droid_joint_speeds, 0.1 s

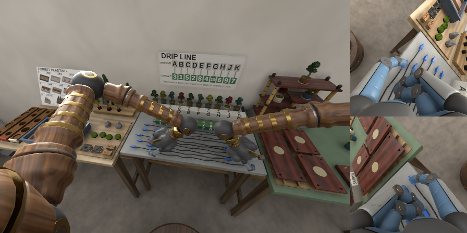R joints 38 99 -118 125 78 -104 -3, 519 -315 61, 0 -66 -75, 0 75 -66, 0, tips 0 33 124, 22 0 179, 0 -31 67, -22 0 179. L joints 26 94 -114 119 84 -109 4, 520 208 63, 0 67 -75, 0 75 67, 0, tips 0 -33 125, 22 0 179, 0 29 67, -22 0 179. Torso joints 229. Base. Camera 119 12 698, 72 12 -68, 16 -99 0

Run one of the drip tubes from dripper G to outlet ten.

[-0.35, 0.01, -0.35, -0.14, 0.00, 0.13, 0.21, 1.00, 0.000, 0.000, 0.000, 0.000, 0.000, 0.000, 0.000, 0.000, 0.000, 0.000, 0.000, 0.000, -0.27, 0.04, -0.31, -0.15, 0.03, 0.20, 0.08, 1.00, 0.000, 0.000, 0.000, 0.000, 0.000, 0.000, 0.000, 0.000, 0.000, 0.000, 0.000, 0.000, 0.019, 0.000, 0.000, 0.00]
